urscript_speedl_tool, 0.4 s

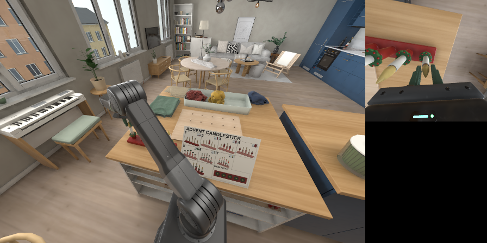R -383 582 653, 0 100 0, -100 0 2, 25. Base. Head 15 40. Camera 755, 0 65 76, 100 0 0

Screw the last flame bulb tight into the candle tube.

speedl(in_tool([-0.001, -0.001, -0.001, 0.00, 0.01, -2.08]), a=5)
rq_move(198)
set_base([0.000, 0.000, 0.000])
set_head([0.00, 0.00])
